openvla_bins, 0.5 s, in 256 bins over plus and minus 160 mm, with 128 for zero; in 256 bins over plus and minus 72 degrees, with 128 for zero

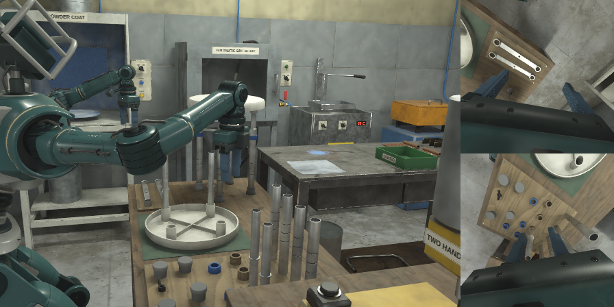R 1 53 1072, -2 97 25, 50 -21 84, 44. L -420 -123 1704, -2 97 25, -59 -21 78, 110. Base. Camera 607, 2 -97 -25

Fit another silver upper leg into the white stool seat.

168 151 67 128 128 128 102 128 128 128 128 128 128 255 128 128 128
